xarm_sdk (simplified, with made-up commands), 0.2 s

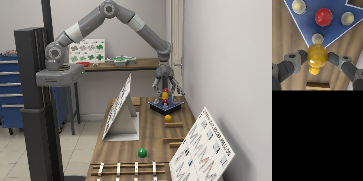R 665 174 138, 3 1 -100, 96 27 3, 35, tips 0 -31 175, 30 94 176, 0 27 177, -30 108 171. Base. Camera 873 -1678 700, -20 94 -28, 98 20 -3
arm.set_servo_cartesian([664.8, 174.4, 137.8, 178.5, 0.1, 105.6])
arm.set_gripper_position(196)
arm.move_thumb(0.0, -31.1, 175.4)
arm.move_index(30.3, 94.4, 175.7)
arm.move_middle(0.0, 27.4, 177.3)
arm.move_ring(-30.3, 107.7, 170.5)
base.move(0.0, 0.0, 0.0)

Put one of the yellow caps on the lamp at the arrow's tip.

arm.set_servo_cartesian([665.2, 183.4, 112.1, 178.4, -0.2, 105.5])
arm.set_gripper_position(116)
arm.move_thumb(0.0, -12.3, 169.7)
arm.move_index(30.3, 95.3, 175.4)
arm.move_middle(0.0, -0.9, 167.1)
arm.move_ring(-30.3, 107.9, 170.5)
base.move(0.0, 0.1, 0.0)
